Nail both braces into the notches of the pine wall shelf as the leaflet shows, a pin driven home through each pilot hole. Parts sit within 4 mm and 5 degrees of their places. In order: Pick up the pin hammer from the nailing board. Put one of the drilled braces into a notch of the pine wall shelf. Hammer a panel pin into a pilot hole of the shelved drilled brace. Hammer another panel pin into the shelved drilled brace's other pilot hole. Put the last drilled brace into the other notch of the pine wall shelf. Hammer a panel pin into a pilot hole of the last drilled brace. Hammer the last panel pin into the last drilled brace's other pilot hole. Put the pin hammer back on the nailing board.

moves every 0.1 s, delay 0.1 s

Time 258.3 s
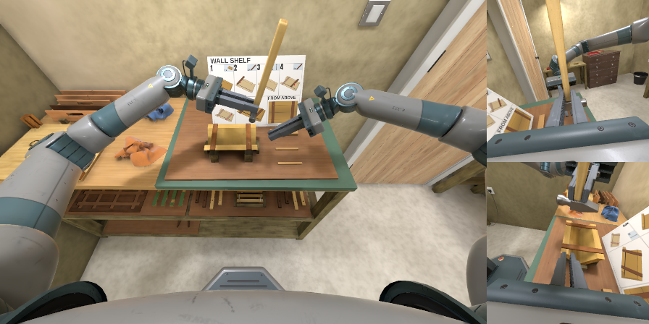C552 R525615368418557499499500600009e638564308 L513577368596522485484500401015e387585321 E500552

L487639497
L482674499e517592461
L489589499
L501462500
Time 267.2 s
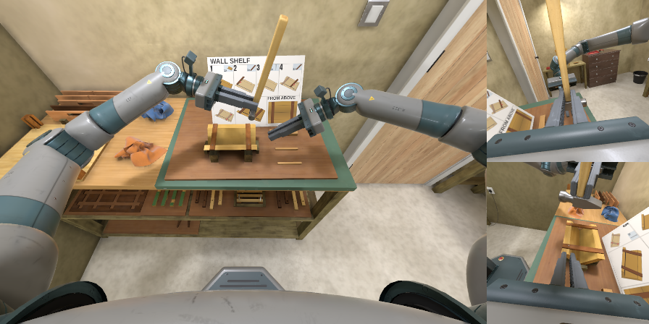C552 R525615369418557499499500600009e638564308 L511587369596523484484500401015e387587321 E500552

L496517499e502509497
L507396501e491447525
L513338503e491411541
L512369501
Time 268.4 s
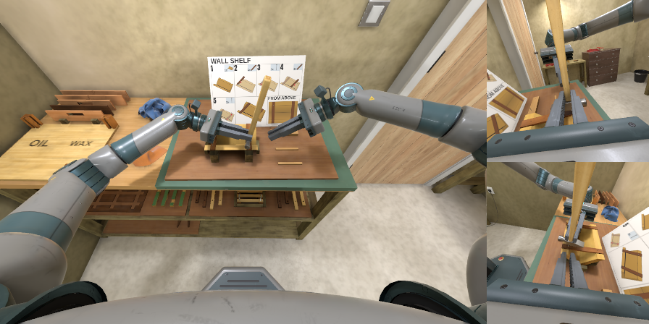C552 R525615368418557499499500600009e638564308 L510609369597520485485500401015e389600314 E500552

L497545497e508523491
L496540499
L497523499
L499513498
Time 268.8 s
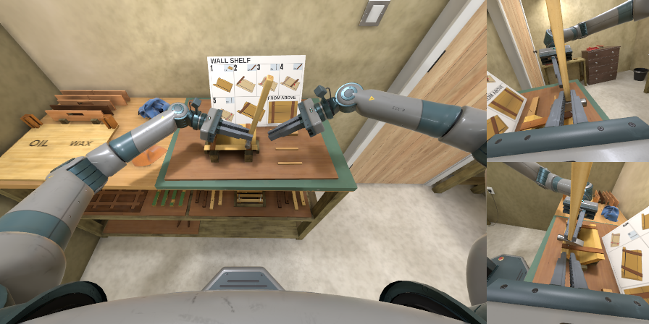C552 R525615368418557499499500600009e638564308 L509615368597521484484500401015e389602313 E500552

hold
hold
hold
hold
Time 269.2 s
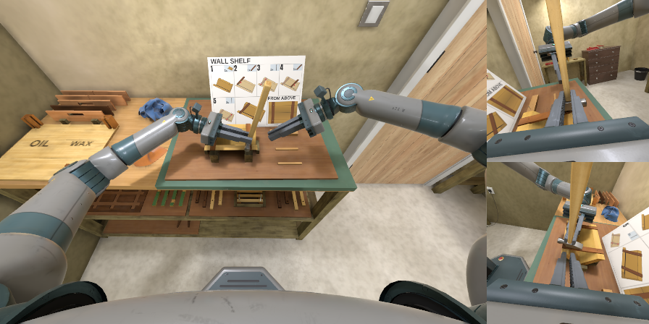C552 R525615369418557499499500600009e638564308 L509617369597520485484500401015e390604313 E500552

hold
L503461498
L506416497
L510364498e490431531
L509361497e496426532
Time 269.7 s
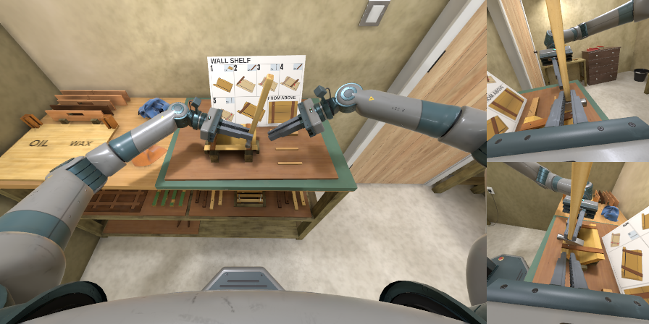C552 R525615368418557499499500600009e638564308 L510607368597521485485499401015e389599315 E500552

L503444498e500472513
L495552499e505531489
L487647503e513581469
L483672505e523589465
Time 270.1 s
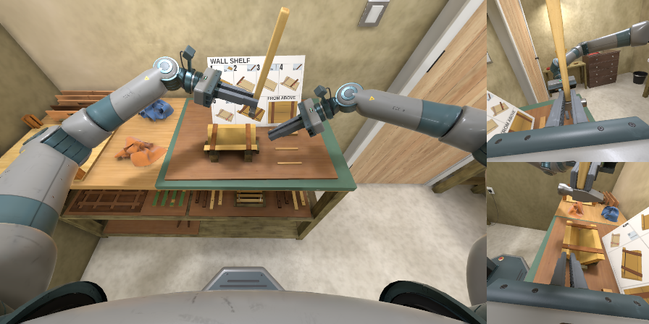C552 R525614369418557499499500600009e638564308 L511583369596523485484500401015e386585321 E500552

L491576503e511538485
L504448499e495474512
L511370496e484427531
L514334495e489411537
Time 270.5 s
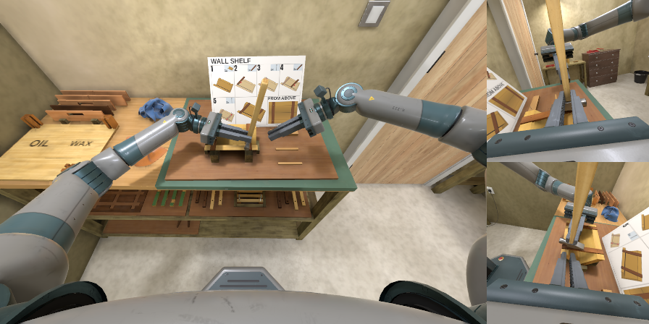C552 R525615369418557499499500600009e639564308 L509614370597519484484499401015e390603314 E500552

L506423491
L497537493
L490641497
L488673499e522591463
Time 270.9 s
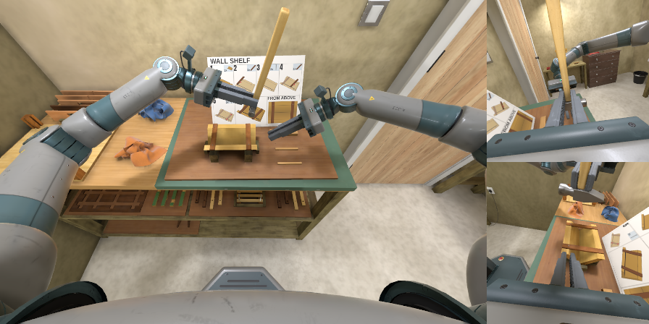C552 R525614369418557499499500600009e638564308 L511582369596523485484500401015e386584322 E500552

L496581498e512541483
L507452497e496474512
L511369497e485423535
L512332500e491409540
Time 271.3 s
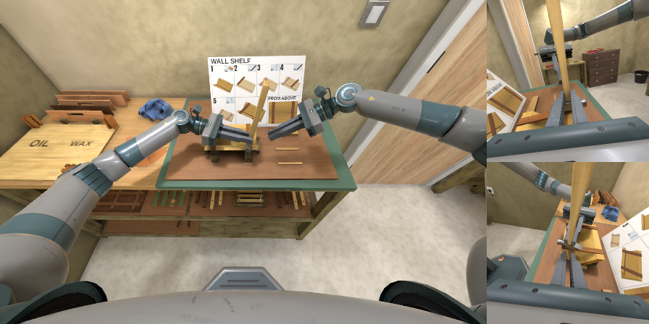C552 R525615368418557499499500600009e639564308 L510615368597519484484499401015e391604313 E500552

L503420497e497458518
L493535497e501523490
L485640498e508579467
L483672498e518592461
